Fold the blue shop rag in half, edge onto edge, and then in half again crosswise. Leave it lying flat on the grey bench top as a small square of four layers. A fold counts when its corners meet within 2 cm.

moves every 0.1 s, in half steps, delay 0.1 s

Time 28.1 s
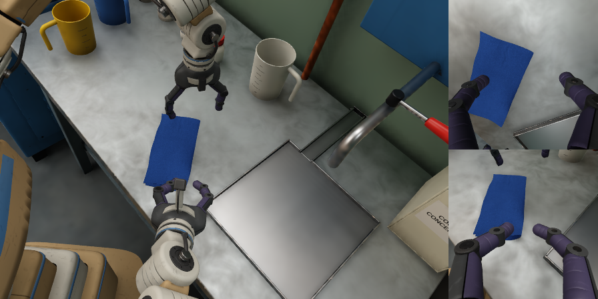C557 R495657327508554584600500491024t500480646i500520647e467631221 L498655375501600500594499533096t500557646i500445647e453565400

R489480443 L486486477500450500500
R487482441 L486486477500450500500
R487486444 L486486477500450500500
R488488447 L484488476500448500500
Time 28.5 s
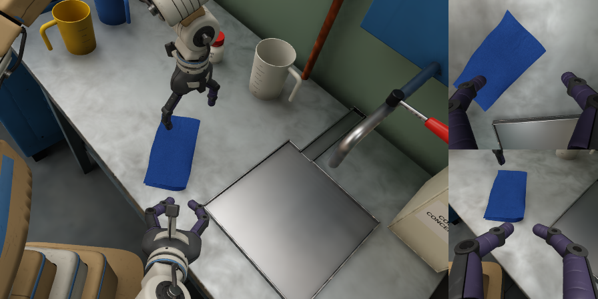C557 R493653314508554584600500491024t500480646i500520647e467633210 L496653371501600500575499566100t500559646i500442647e452565400

R490490457 L484490476499450502500
R490494465 L482492474499450502500
R494494479 L482492472500448500500
L482492469500448500500
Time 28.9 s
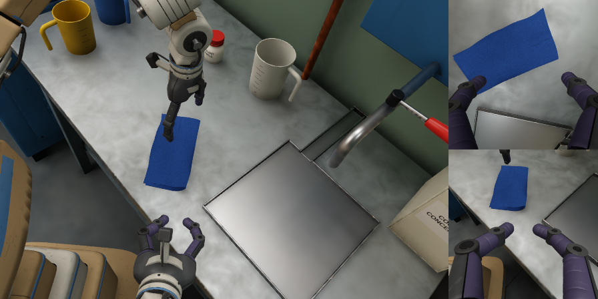C557 R492652306508554584600500491024t500480646i500520647e466634202 L493651365500600500544499590100t500559646i500442646e453564399

L482496469498450499500
L481500470498454499500e511506494
L487500481499472502500
L495498493499490502500
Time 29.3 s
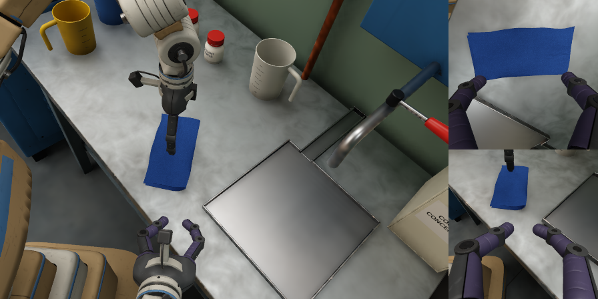C557 R492651306507554584600500491024t500480646i500520647e466634202 L489651359501600500511499599100t500559646i500442646e454564397

hold
hold
L496508499
L493528496
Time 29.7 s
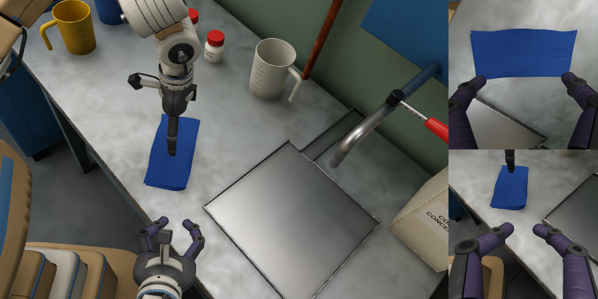C557 R492651306507554584600500491024t500480646i500520647e466634202 L489652359501600500509500600100t500559646i500442646e454564397

L493546496500502500500
L491556498
L491556498501502498500
L494550498501502498500
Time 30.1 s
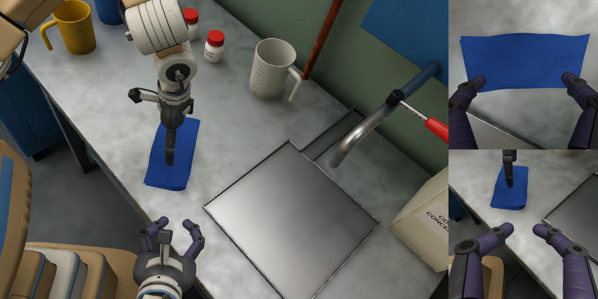C557 R492651306507554584600500491024t500480646i500520647e466634202 L488663359500600500510500600100t500559646i500442646e457569397

L497536497498502499500
L498518499
L497504500
L497500497
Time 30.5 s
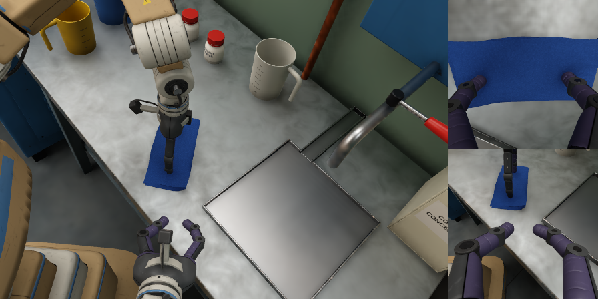C557 R492651306507554584600500491024t500480646i500520647e466634202 L488670359500600500511500599100t500559646i500442646e460573397

L497502497
L498502499
L498502499
R498498499 Lt500499500
hold
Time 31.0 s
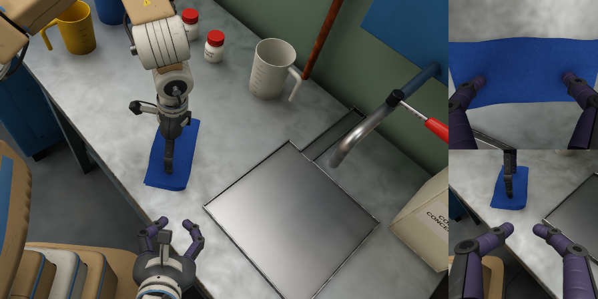C557 R492651306507554584600500491024t500480646i500520647e466634202 L488670359501600500511500599101t500559646i500442646e460573397

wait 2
Lt500480500i500519500
Lt500477501i500524501
Lt500479500
Li500512500
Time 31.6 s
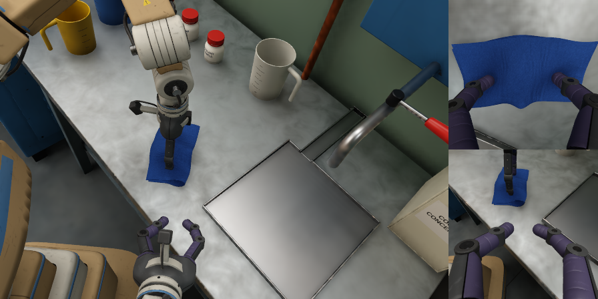C557 R492651306507554584600500491024t500480646i500520647e466634202 L488670359501600500511500599069t500542646i500457647e460573397

hold
Lt500498500
hold
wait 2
Lt500482500i500519500
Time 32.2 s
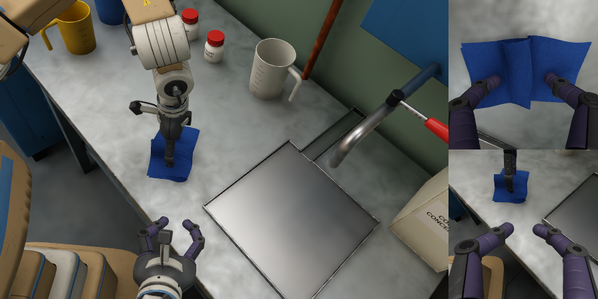C557 R492651306507554584600500491024t500480646i500520647e466634202 L488670358501600500511500599056t500536646i500463646e460573397

Lt500481501i500524501
Lt500482500i500520500
hold
hold
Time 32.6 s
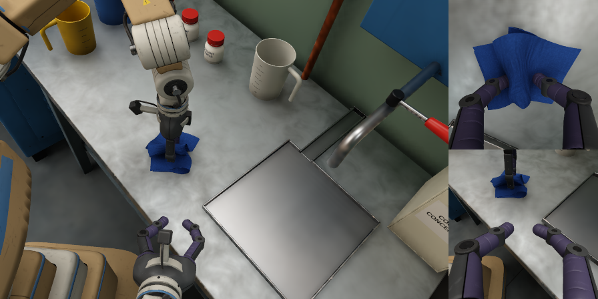C557 R492651306507554584600500491024t500480646i500520647e466634202 L488670358501600500511500599020t500518647i500482647e460573397

hold
hold
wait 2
Lt500519500i500479500
Lt500526502i500463501
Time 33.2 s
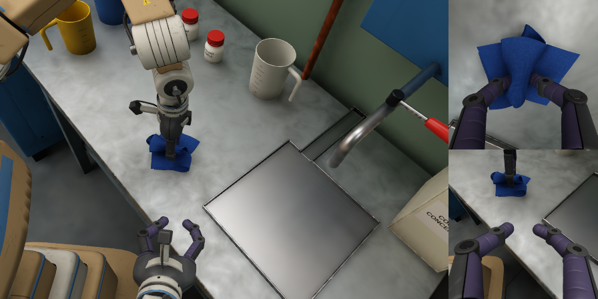C557 R492651306507554584600500491024t500480646i500520647e466634202 L488670359501600500511500599015t500516646i500484647e460573397

Lt500530503i500457501
Lt500529499i500467499
Lt500524498
Lt500518498i500492499
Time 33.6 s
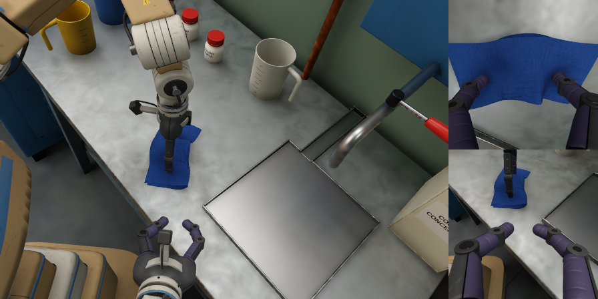C557 R492651306507554584600500491024t500480646i500520647e466634202 L488670358501600500511500599091t500551647i500443647e460573397

hold
hold
Lt500503500
hold
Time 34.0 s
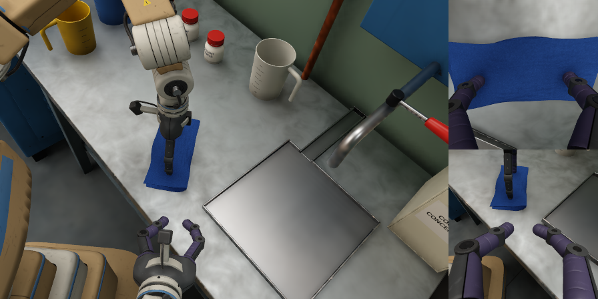C557 R492651306507554584600500491024t500480646i500520647e466634202 L488670358501600500511500599104t500561647i500440647e460573397

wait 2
L496496499t500499499i500499499
L496490499t500487500i500518501
L498484499t500473500i500539498
L498480499t500467497i500548492
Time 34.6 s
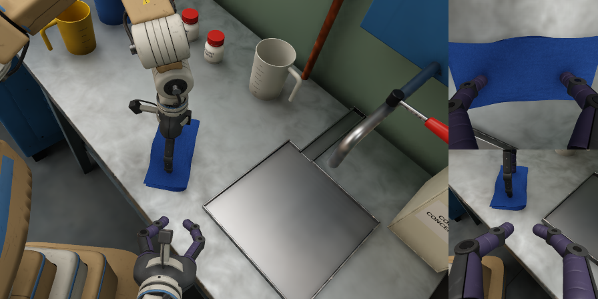C557 R492652306507554584600500491024t500480646i500520647e466634202 L487669359501600500511500599086t500552647i500450648e460573397

L492482501502500501500t500512499i500484499
L487488502502498501500
L490492502i500467501
hold
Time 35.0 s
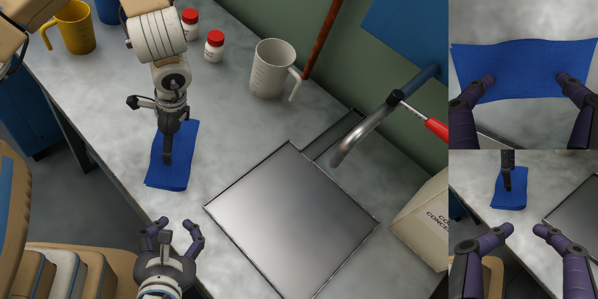C557 R492651306507554584600500491024t500480646i500520647e466634202 L486667359500600500510500599089t500555647i500449648e458571398

hold
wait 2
Lt500494500i500504500
L497502497t500493500i500505500
L496506499i500505500
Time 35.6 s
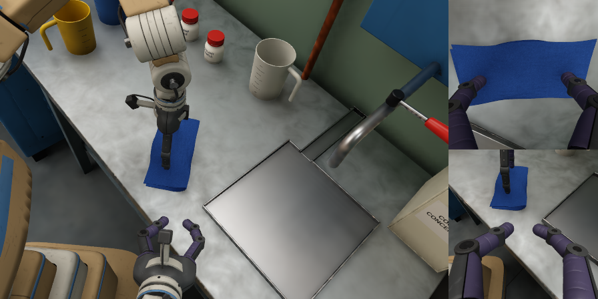C557 R492651306507554584600500491024t500480646i500520647e466634202 L486666359500600500510500600098t500557646i500443647e458571398

L496506499t500496501i500509501
L498504499t500502500i500502500
L498502499t500496500i500512500
Lt500482499i500529497
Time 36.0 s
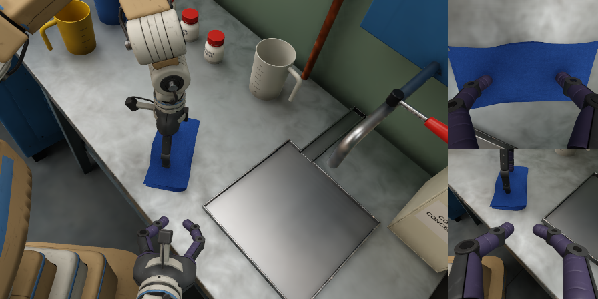C557 R492651306507554584600500491024t500480646i500520647e466634202 L486668359500600500510500600084t500552647i500451647e459572398

L497500497t500500499i500497500
L497502497t500506500i500487500
Lt500510500
hold
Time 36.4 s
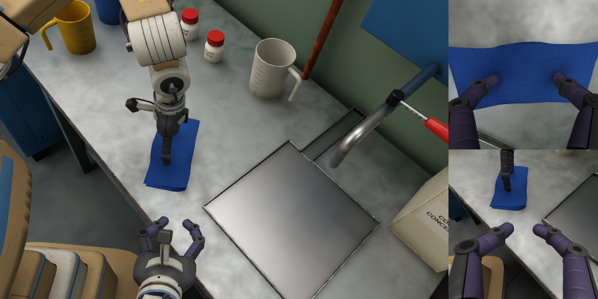C557 R492651306507554584600500491024t500480646i500520647e466634202 L486669359500600500510500600075t500548646i500456647e459572398

hold
hold
L498498499
L498502499
L497504500
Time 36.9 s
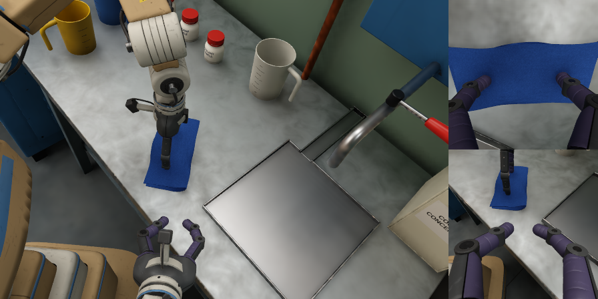C557 R492651306507554584600500491024t500480646i500520647e466634202 L486669359500600500510500600086t500552646i500449647e459572398

L498504499
L497502497
L497502497
hold
L497502500
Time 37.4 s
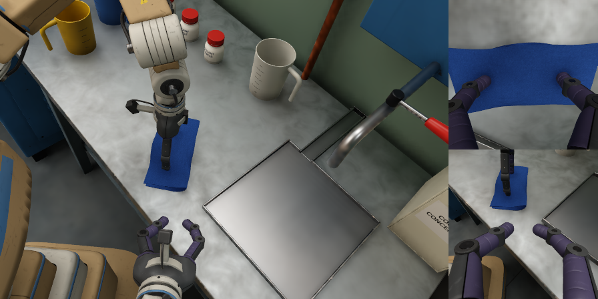C557 R492651306507554584600500491024t500480646i500520647e466634202 L486670359500600500510500599086t500552646i500449646e459573398

Lt500499500
hold
Li500500501
Lt500483500i500515500
Li500517500
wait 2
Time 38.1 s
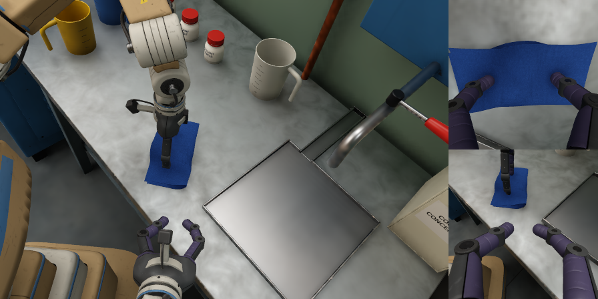C557 R492651306507554584600500491024t500480646i500520647e466634202 L486670359500600500510500600067t500541646i500457646e459573398

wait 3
Li500502501
hold
hold
Lt500487500i500513500
hold
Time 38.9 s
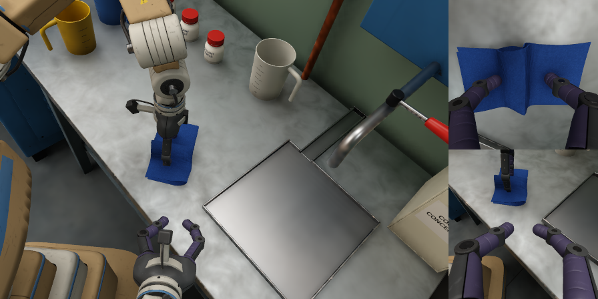C557 R492651306507554584600500491024t500480646i500520647e466634202 L486670359500600500510500599056t500536646i500464646e459573398

hold
hold
hold
Lt500499500
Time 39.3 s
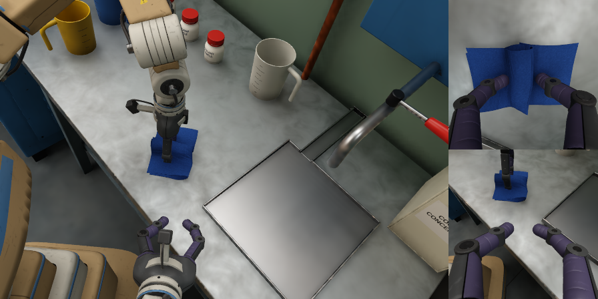C557 R492651306507554584600500491024t500480646i500520647e466634202 L486670359500600500510500600034t500524646i500474646e459573398

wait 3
Lt500522500i500480500
Lt500530501i500470501
Lt500528500
hold
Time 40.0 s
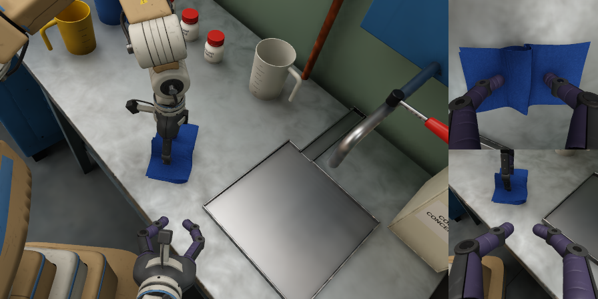C557 R492651306507554584600500491024t500480646i500520647e466634202 L486670359500600500510500599063t500542647i500463646e459573398

hold
hold
Li500495500
hold
hold
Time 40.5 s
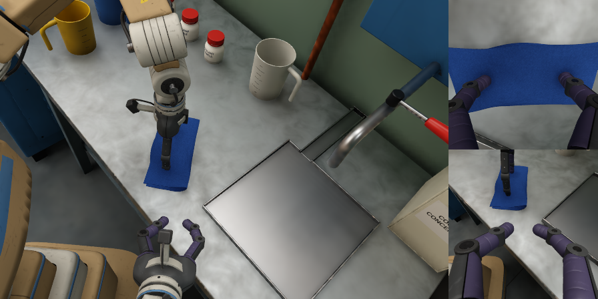C557 R492651306507554584600500491024t500480646i500520647e466634202 L486670359500600499510501599090t500555646i500449647e459573398

hold
L497496497
L497488497
L497482497
L497478497
L498484499
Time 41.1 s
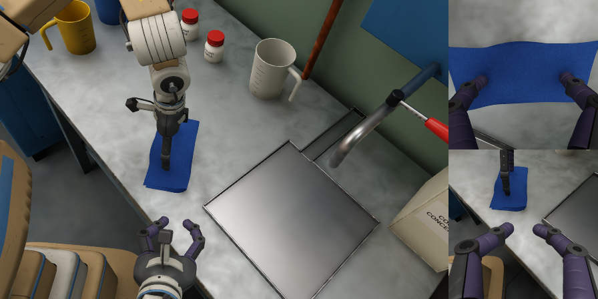C557 R492651306507554584600500491024t500480646i500520647e466634202 L486668359500600500510500600095t500556646i500445647e459572398

L498492499
hold
Lt500496500i500503500
Lt500476500i500523500
Li500524500
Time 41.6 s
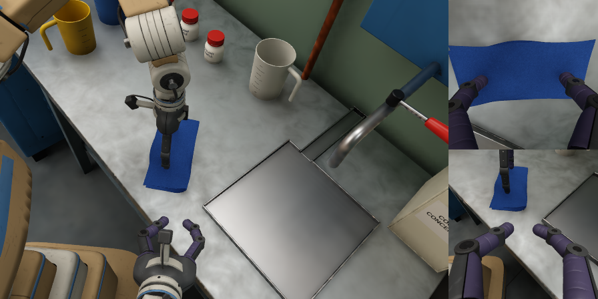C557 R492651306507554584600500491024t500480646i500520647e466634202 L486667359500600500510500600094t500555646i500445647e458571398

hold
hold
hold
hold
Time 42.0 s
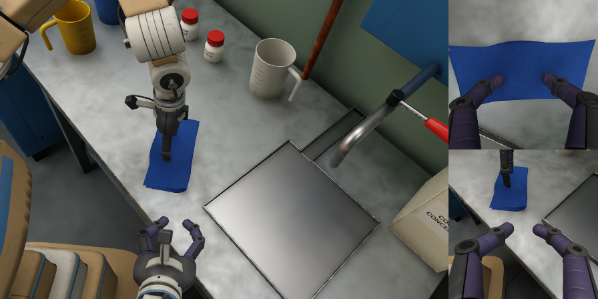C557 R492651306507554584600500491024t500480646i500520647e466634202 L486667359500600500510500600048t500532646i500468647e458571398

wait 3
L498500499
L501510496
L502516494500498500500
L501510496
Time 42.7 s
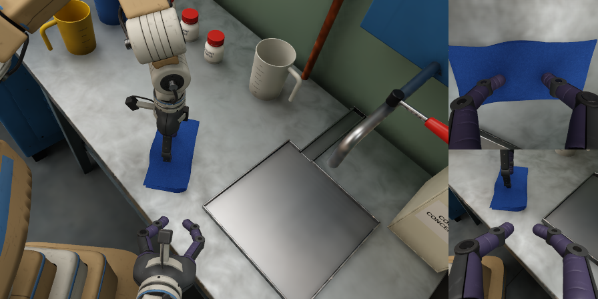C557 R492651306507554584600500491024t500480646i500520647e466634202 L486668359500600500510500600047t500532646i500469647e459571398

L497504497
L497502497
L498502499
L498502499
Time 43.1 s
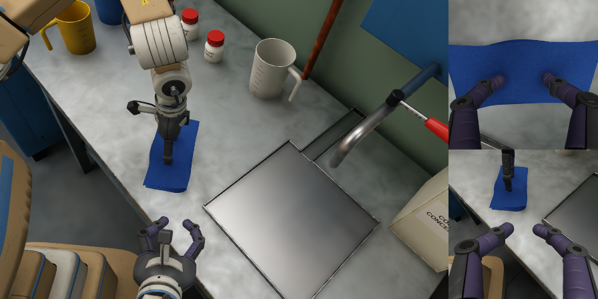C557 R492651306507554584600500491024t500480646i500520647e466634202 L486670359500600500509500600047t500532646i500469647e460572397

hold
hold
Lt500488500i500511500
hold
L497502500
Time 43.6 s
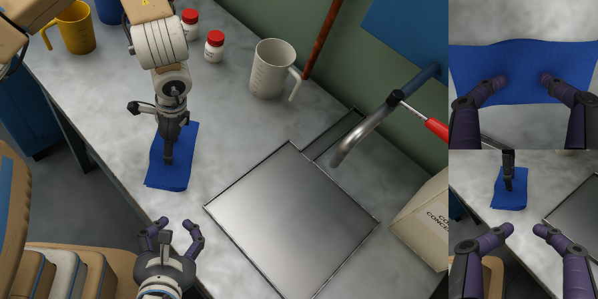C557 R492651306507554584600500491024t500480646i500520647e466634202 L487670358500600500509500600036t500526646i500474646e460573397

hold
hold
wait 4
Lt500488500i500513500
hold
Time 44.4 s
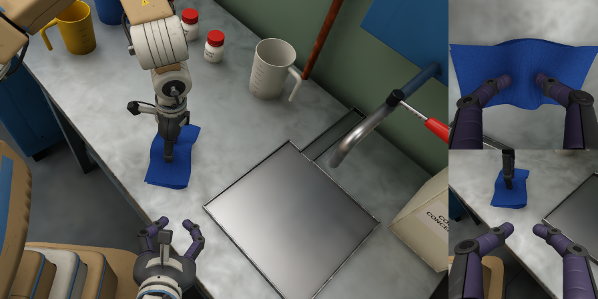C557 R492651306507554584600500491024t500480646i500520647e466634202 L487670358500600500509500600028t500522646i500477647e460572397

hold
hold
hold
hold
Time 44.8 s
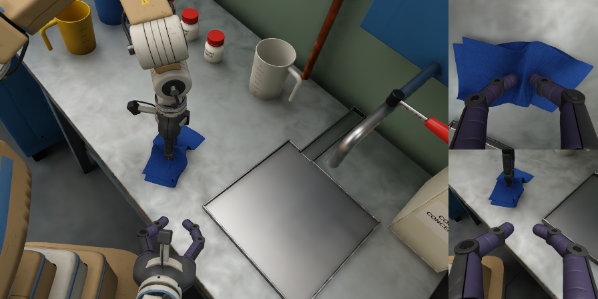C557 R492651306507554584600500491024t500480646i500520647e466634202 L487670359500600500509500600013t500515647i500485648e460572397

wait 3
Lt500516499i500482499
hold
Lt500516499
hold
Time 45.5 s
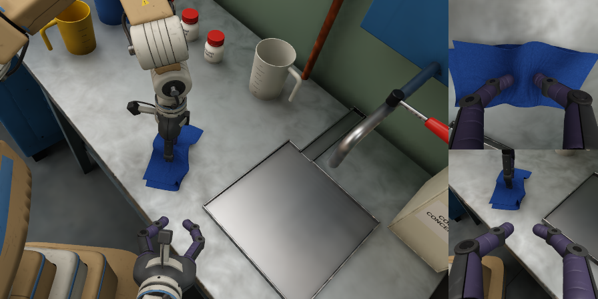C557 R492651306507554584600500491024t500480646i500520647e466634202 L487670358500600500509500600030t500524646i500477646e460572397

hold
hold
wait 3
Lt500504501i500485501
hold
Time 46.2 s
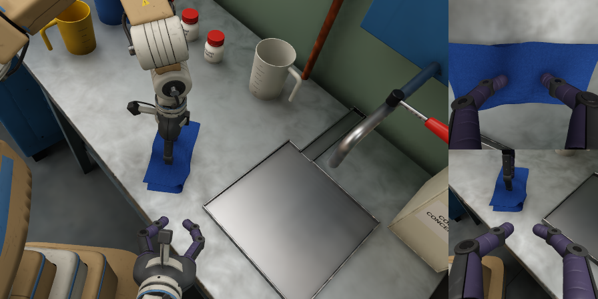C557 R492651306507554584600500491024t500480646i500520647e466634202 L487670359500600500509500600042t500531645i500472646e460573397

hold
hold
hold
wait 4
L497492500i500503501
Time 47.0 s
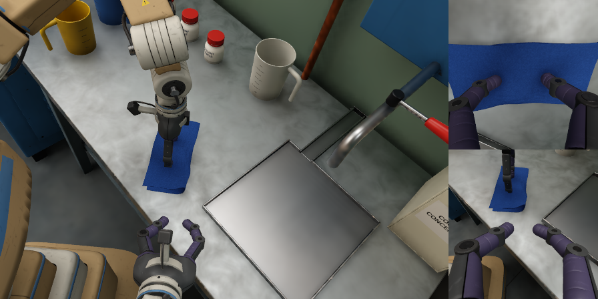C557 R492651306507554584600500491024t500480646i500520647e466634202 L487670359500600500509500600051t500531646i500464646e460573397

L496484499i500504501
L491484498t500498500i500503500
L485488495t500489498i500511498
L484494497t500501500i500501500
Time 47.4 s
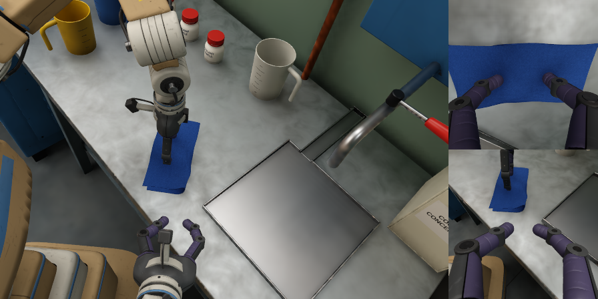C557 R492651306507554584600500491024t500480646i500520647e466634202 L485668359500600500509500600050t500532646i500466647e459571397

L484500497t500504500
hold
L494498498
hold
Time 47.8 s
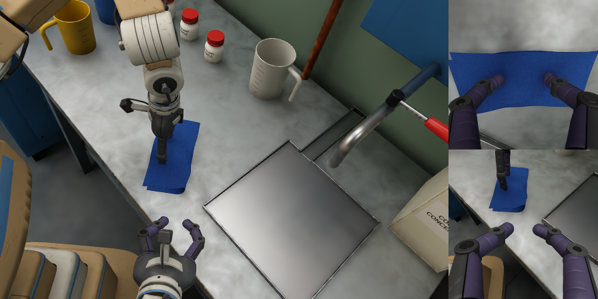C557 R492651306507554584600500491024t500480646i500520647e466634202 L483668358500600500509500600050t500534646i500467647e458571398

hold
L498498499
L498504499
L498512499
L498510499
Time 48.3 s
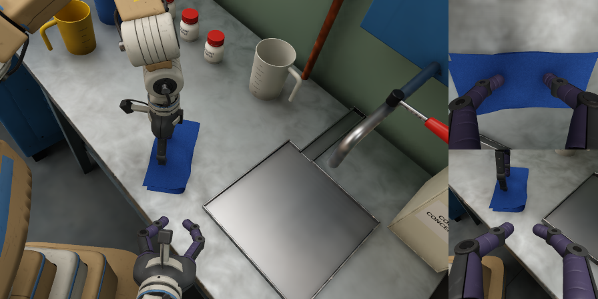C557 R492651306507554584600500491024t500480646i500520647e466634202 L483669358500600500509500600050t500534646i500467647e459571398

L497506497
L497506500
L497504500i500498501
hold
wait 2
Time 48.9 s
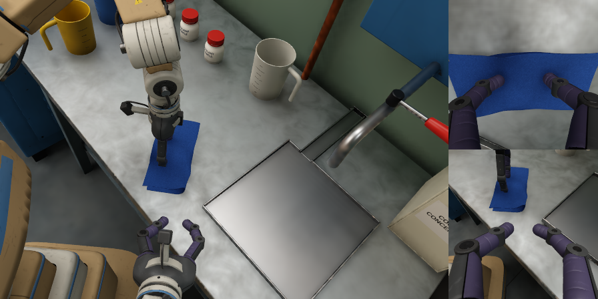C557 R492651306507554584600500491024t500480646i500520647e466634202 L483670358500600500509500600050t500534646i500467646e459572398

Lt500486500i500513500
hold
hold
hold
Li500504500
